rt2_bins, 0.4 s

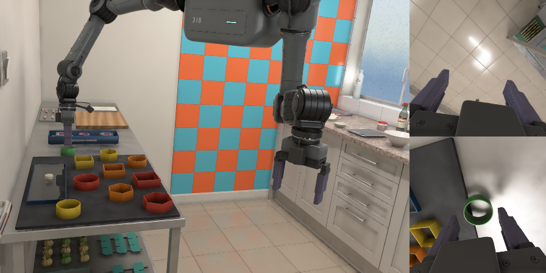R 232 -576 63, 12 17 -98, -54 -82 -21, 67. L 274 421 190, 0 0 -100, 0 -100 0, 94. Base. Camera 1080 726 524, -78 -57 -26, -61 79 9

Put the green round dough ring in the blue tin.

0 128 128 126 128 128 128 74 128 128 128 128 128 128 0 128 128 128
